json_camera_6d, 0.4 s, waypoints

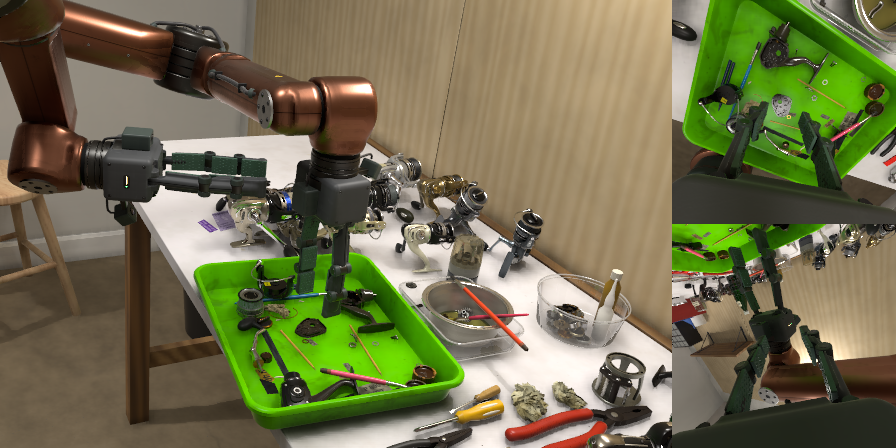R -114 -63 973, 99 7 12, -8 -43 90, 57. L -24 93 1026, -12 90 42, 56 41 -72, 56. Camera 591, 12 -90 -42
{"right": {"position": [-0.114, -0.063, 0.973], "rotation": [-0.115, 0.899, 0.423, -0.082, -0.433, 0.898], "gripper": 0.057}, "left": {"position": [-0.024, 0.093, 1.026], "rotation": [0.820, -0.151, 0.552, 0.560, 0.413, -0.719], "gripper": 0.056}}

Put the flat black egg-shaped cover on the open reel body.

{"right": {"position": [-0.115, -0.063, 0.973], "rotation": [-0.115, 0.899, 0.423, -0.081, -0.433, 0.898], "gripper": 0.057}, "left": {"position": [-0.025, 0.098, 1.029], "rotation": [0.820, -0.155, 0.550, 0.561, 0.406, -0.722], "gripper": 0.050}}
